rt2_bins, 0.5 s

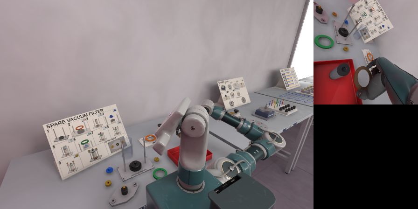R 417 -297 138, 11 -12 -99, 76 66 1, 47, tips 15 6 124, 15 91 126, 6 45 62, -10 43 56, -22 42 50. Base. Camera -204 253 657, 80 -47 -37, -51 -86 -2

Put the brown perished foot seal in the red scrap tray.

0 99 99 62 127 128 140 171 128 128 128 128 128 128 128 128 128 128 128 128 128 128 128 128 128 128
